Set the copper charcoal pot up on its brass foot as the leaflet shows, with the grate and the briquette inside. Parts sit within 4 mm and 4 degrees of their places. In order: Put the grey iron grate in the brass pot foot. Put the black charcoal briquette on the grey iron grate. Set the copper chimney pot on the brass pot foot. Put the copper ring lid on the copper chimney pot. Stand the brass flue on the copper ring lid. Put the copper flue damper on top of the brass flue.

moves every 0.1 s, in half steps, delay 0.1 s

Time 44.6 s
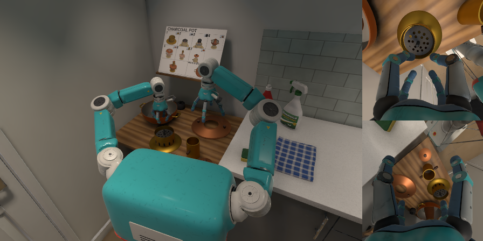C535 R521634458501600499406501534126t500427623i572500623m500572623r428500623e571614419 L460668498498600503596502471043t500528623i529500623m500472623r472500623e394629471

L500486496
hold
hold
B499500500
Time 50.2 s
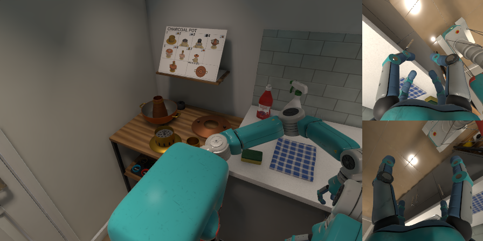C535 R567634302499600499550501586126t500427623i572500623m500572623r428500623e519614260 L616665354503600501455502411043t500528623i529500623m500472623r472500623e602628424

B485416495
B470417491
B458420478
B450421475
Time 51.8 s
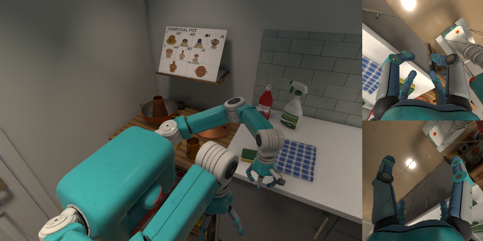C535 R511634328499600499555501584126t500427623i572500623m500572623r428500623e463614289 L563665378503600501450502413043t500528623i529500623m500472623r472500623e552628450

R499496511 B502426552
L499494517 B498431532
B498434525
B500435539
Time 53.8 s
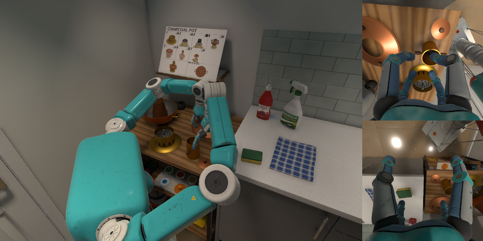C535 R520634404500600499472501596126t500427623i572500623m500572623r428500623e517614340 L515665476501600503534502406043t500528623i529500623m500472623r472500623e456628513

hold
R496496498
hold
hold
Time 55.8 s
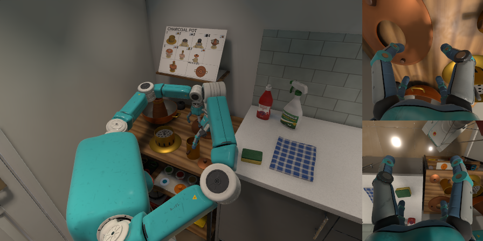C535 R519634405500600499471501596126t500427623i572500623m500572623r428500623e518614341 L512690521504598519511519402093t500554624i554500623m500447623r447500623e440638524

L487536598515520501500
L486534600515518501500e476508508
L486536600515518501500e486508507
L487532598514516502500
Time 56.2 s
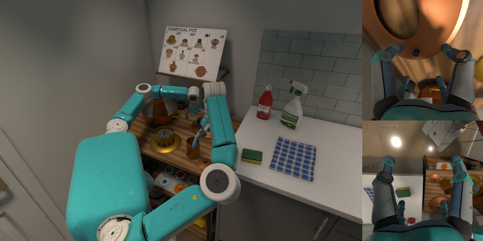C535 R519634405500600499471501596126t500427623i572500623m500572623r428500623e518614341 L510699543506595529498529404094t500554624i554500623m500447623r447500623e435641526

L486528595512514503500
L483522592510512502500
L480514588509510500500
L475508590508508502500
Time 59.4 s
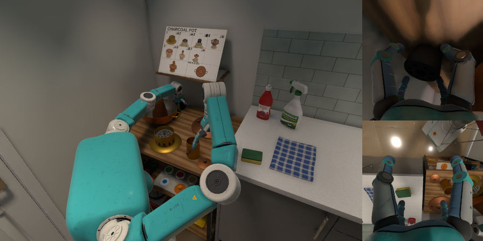C535 R519634404500600499471501596126t500427623i572500623m500572623r428500623e518614341 L483712606509591539483540410093t500553623i554500623m500447623r447500623e437655526

Lt500495500i496500500m500505500r504500500
Lt500494500i495500500
Li495500500m500505500r504500500
Lt500498500i495500500m500505500r505500500
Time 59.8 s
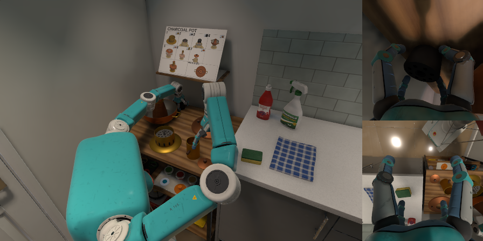C535 R519634405500600499471501596126t500427623i572500623m500572623r428500623e518614341 L483712606508592539483540410085t500548623i550500623m500450623r449500623e437656526

Li495500500m500505500
Li495500500m500505500r505500500
Lt500498500i495500500m500505500r505500500
Lt500497500i495500500m500505500r505500500
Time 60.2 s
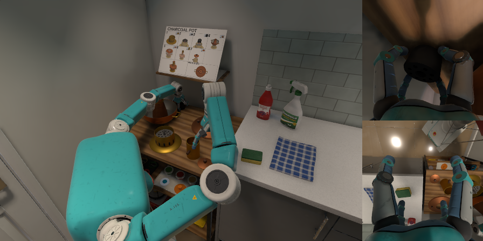C535 R519634405500600499471501596126t500427623i572500623m500572623r428500623e518614341 L483712606508591540483540410078t500547623i545500623m500456623r454500623e437656526

Lt500496500i495500500m500505500r505500500
Lt500495500i495500500m500505500r505500500
Lt500500499i495500500m500499500r505500500
Lt500501500i495500500m500499500r505500500
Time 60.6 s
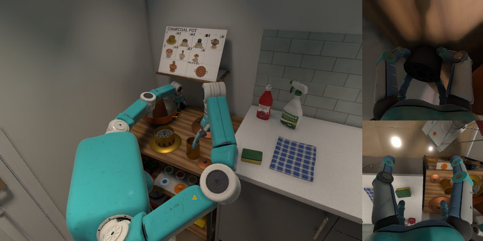C535 R519634405500600499471501596126t500427623i572500623m500572623r428500623e518614341 L483712606508591540483540410072t500544623i539500623m500458623r460500623e437656526

Lt500499500i499500500m500501500r501500500
Lt500483497i478500494m500523495r522500494
Lt500468490i460500481m500542482r541500481
L501494498t500460483i450500468m500551470r551500468
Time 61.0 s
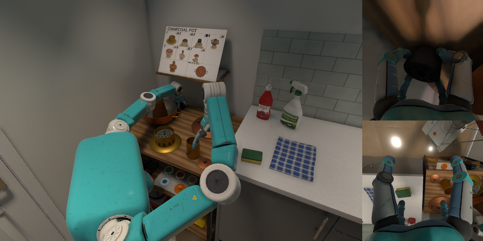C535 R519634405500600499471501596126t500427623i572500623m500572623r428500623e518614341 L483712606508591540483540410069t500542623i537500623m500460623r462500623e437656526

L510486489
L522478477m500548472r549500469
L531476468
L536480462
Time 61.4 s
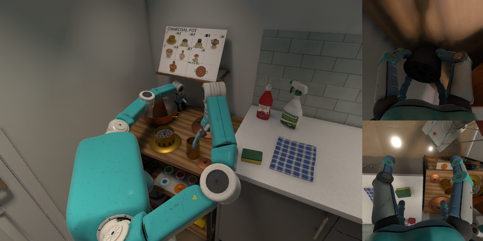C535 R519634405500600499471501596126t500427623i572500623m500572623r428500623e518614341 L487710603508591540483540410066t500541623i536500622m500462622r463500622e436654527

L539484456
L537484451500498500500
L536484444500494500500
L535486435500492500500
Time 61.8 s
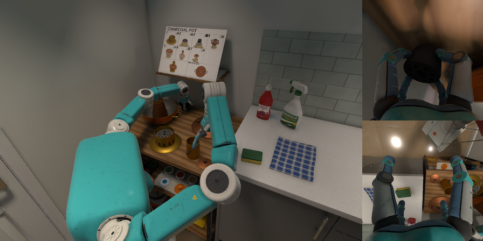C535 R519634405500600499471501596126t500427623i572500623m500572623r428500623e518614341 L495707593508591540484541410066t500541622i536500622m500462622r463500622e435650527

L533484422500490500500
L524480412498488499500
L517474404498484499500
L511472403500482500500
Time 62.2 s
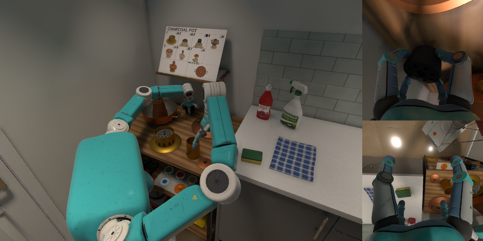C535 R519634405500600499471501596126t500427623i572500623m500572623r428500623e518614341 L502704576505592540492540409065t500541622i536500622m500462622r463500622e433646527

L504474409500482500500
L495474418500482500500
L486470422500482500500e492474498
L479468419498482499500
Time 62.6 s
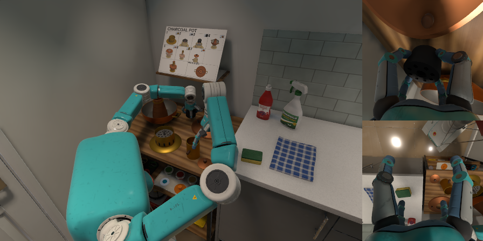C535 R519634405500600499471501596126t500427623i572500623m500572623r428500623e518614341 L502699557499591541504541409065t500541622i536500622m500462622r463500622e431642527

L471460413498480499500
L461456410499476502500
L451456412499476502500
L443458415500476500500
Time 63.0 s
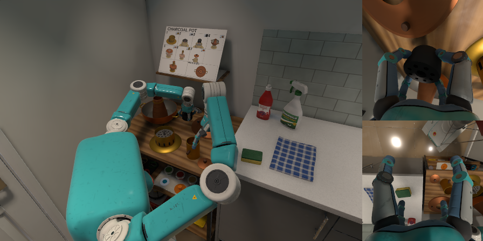C535 R519634405500600499471501596126t500427623i572500623m500572623r428500623e518614341 L495691538493591540518541411065t500541622i536500622m500462622r463500622e427637527

L432460419498478499500
L426464423497478501500
L423468425499478502500
L422472427500480500500
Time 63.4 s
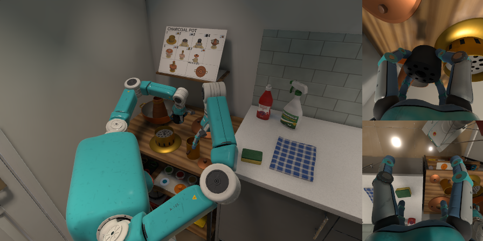C535 R519634405500600499471501596126t500427623i572500623m500572623r428500623e518614341 L480684521487591538533541415065t500541622i536500622m500462622r463500622e421632527

L418478430497484501500
L419484437497486501500
L437496450499490502500
L457502464499492502500
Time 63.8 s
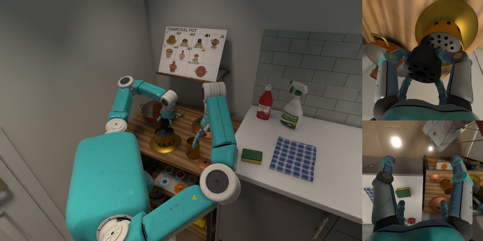C535 R519634405500600499471501596126t500427623i572500623m500572623r428500623e518614341 L464681507483591537542541419065t500541622i536500622m500462622r463500622e413629527

L478502481
L492500494
hold
L498496499
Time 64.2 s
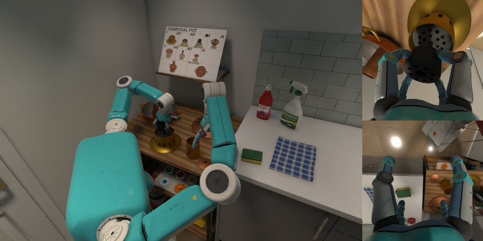C535 R519634405500600499471501596126t500427623i572500623m500572623r428500623e518614341 L460682504481591536544541420065t500541622i536500622m500462622r463500622e411629527

L498496499
L499502502497500496500
L498508504493500492500
L498512504492500489500
L498514504494500490500
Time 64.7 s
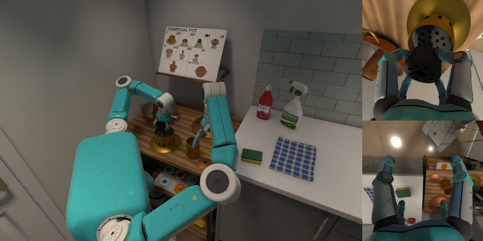C535 R519634405500600499471501596126t500427623i572500623m500572623r428500623e518614341 L460683504483593534545537419065t500541622i536500622m500462622r463500622e408629527

L499516502493500492500
L498520499495500493500
L498526499495500496500
L501528498
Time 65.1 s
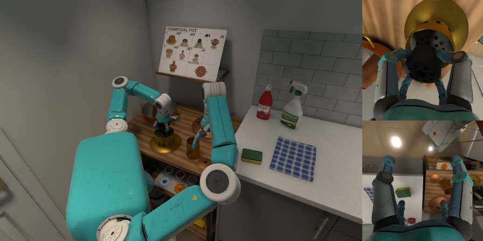C535 R519634405500600499471501596126t500427623i572500623m500572623r428500623e518614341 L460688504489595529547531417065t500541622i536500622m500462622r463500622e404629527

L500528500
L498528499
L496522498
L496514498
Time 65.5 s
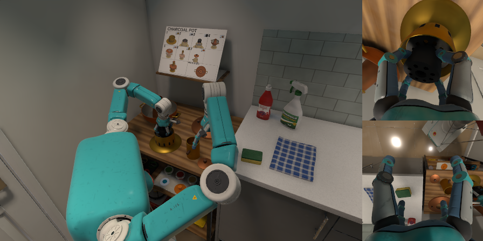C535 R519634405500600499471501596126t500427623i572500623m500572623r428500623e518614341 L460695504490595528548529417065t500541622i536500622m500462622r463500622e404631527

L498506499
Lm501547474r549501471
hold
hold
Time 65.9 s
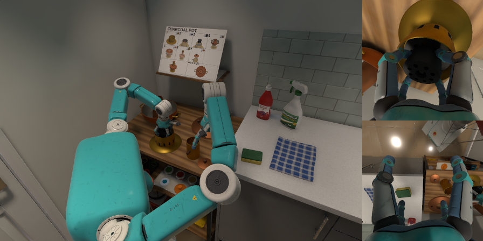C535 R519634404500600499471501596126t500427623i572500623m500572623r428500623e518614341 L460697504489595528547530417065t500541622i537500622m500463622r463500622e405631528

Lt500480494i471500489m500527491r529500490
Lt500501500i499500500m500501500r501500500
L498500499t500501500i501500500m500499500r499500500
L498496499t500502500i502500500m500498500r498500500
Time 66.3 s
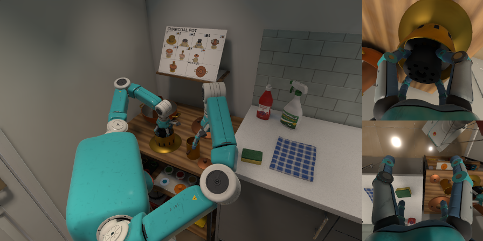C535 R519634404500600499471501596126t500427623i572500623m500572623r428500623e518614341 L460697504489595528547530417066t500542622i538500623m500462622r462500622e405632528

L497484501t500503500i502500500m500498500r497500500
L497468501t500504500i506500500m500495500r494500500
L498454499i507500500m500495501r494500501
L499452497t500501500i505500500r496500501
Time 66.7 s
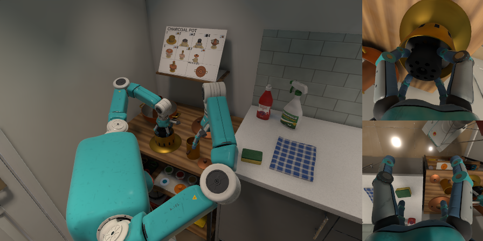C535 R519634405500600499471501596126t500427623i572500623m500572623r428500623e518614341 L460694504490595528547529417073t500545622i541500623m500459622r458500622e404631527

L500468500t500499501
hold
hold
hold
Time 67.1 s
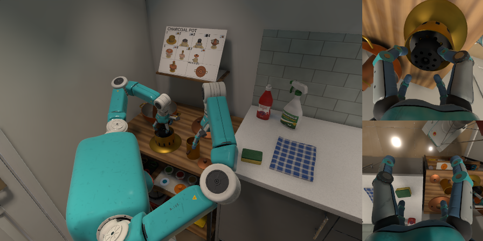C535 R519634405500600499471501596126t500427623i572500623m500572623r428500623e518614341 L460688504490596528548529417078t500546623i546500623m500455623r454500623e403629527

L499496497
hold
L498498499
R498498499e500492496 Le501490498
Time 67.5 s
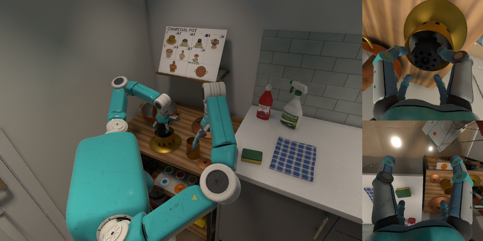C535 R519634405500600499471501596126t500427623i572500623m500572623r428500623e518614341 L460688504490595528547529417077t500546623i546500623m500455623r454500623e403629527

Re501490494 Le503484499
Re503490495 Le504484500
Re505490494 Le505484503
Re505488494 Le505480503
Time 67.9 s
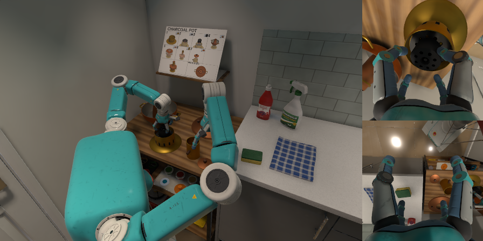C535 R519634404500600499471501596126t500427623i572500623m500572623r428500623e518612340 L460688504490595528547529417077t500546623i546500623m500455623r454500623e404627527

Re506486492 Le508478502
Re506486492 Le508476502
R498498499e506484492 L500498500e510474502
Re506482492 Le510474502
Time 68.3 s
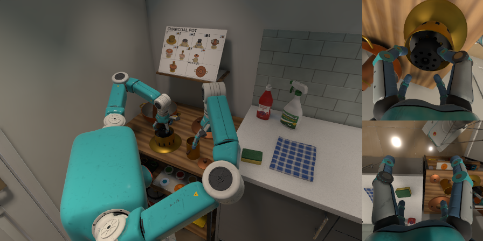C535 R519634404500600499471501596126t500427623i572500623m500572623r428500623e519609338 L460688504490595528547529417077t500546623i546500623m500455623r454500623e405622527

Re506482492 Le510474502
Re506482492 Le510476502
Re505482494 Le510476502
Re505482494 Le510476502
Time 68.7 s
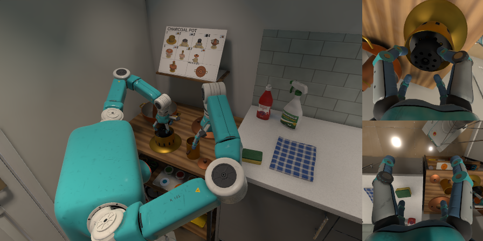C535 R519634404500600499471501596126t500427623i572500623m500572623r428500623e521605337 L460688504490595528547529417077t500546623i546500623m500455623r454500623e407616528

Re505484494 Le512478503
Re505482494 Le512478503
Re504480495 Le512476503
Re504480495 Le513476502
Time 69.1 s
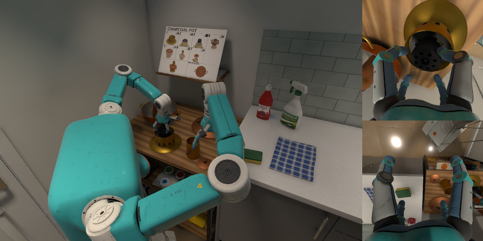C535 R519634404500600499471501596126t500427623i572500623m500572623r428500623e522601335 L460688504490595528547529417077t500546623i546500623m500455623r454500623e409612528

Re504482495 L498496499e513478502
R498496499e504482495 Le513480502
Re504480495 Le513480502
Re504484497 Le511484501
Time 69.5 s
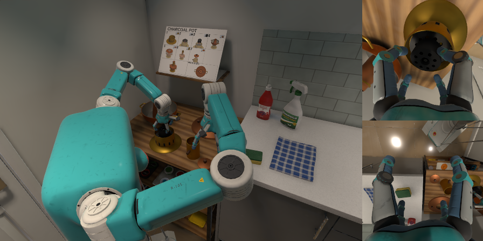C535 R519634405500600499471501596126t500427623i572500623m500572623r428500623e523597334 L460688504490595528547529417077t500546623i546500623m500455623r454500623e412607529

R498496499e501488498 L498496499e506488501
Re501492498 Le504492500
hold
Re500494500 L498494499e502496501
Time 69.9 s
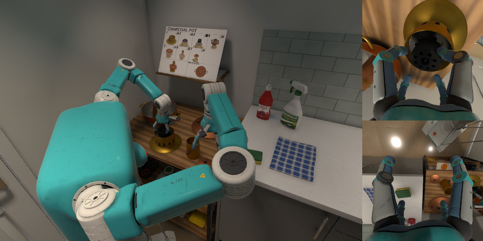C535 R519635404500600499471501596126t500427623i572500623m500572623r428500623e523594334 L460688504490595528547529417077t500546623i546500623m500455623r454500623e414604529

hold
hold
R498496499
hold
